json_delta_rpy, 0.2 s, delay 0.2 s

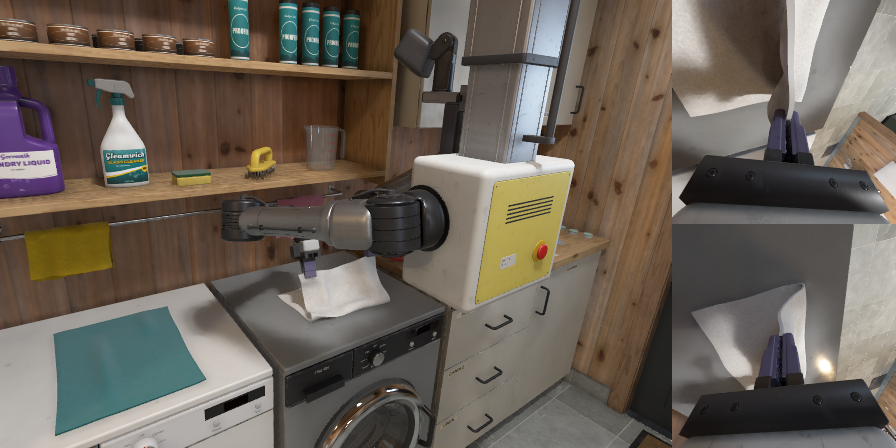R 460 -81 158, -24 0 -97, -97 1 24, 3. L 487 139 121, -38 6 -92, -92 9 39, 3. Base. Camera -472 722 653, 78 -55 -31, -57 -82 4

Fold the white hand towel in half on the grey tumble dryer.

{"right": {"position": {"x": 27.1, "y": -1.1, "z": -12.0}, "rotation": {"roll": 0.1, "pitch": 2.4, "yaw": 0.0}, "grip": 0.00}, "left": {"position": {"x": 20.1, "y": 7.9, "z": -4.2}, "rotation": {"roll": -0.3, "pitch": 0.4, "yaw": 1.0}, "grip": 0.01}}
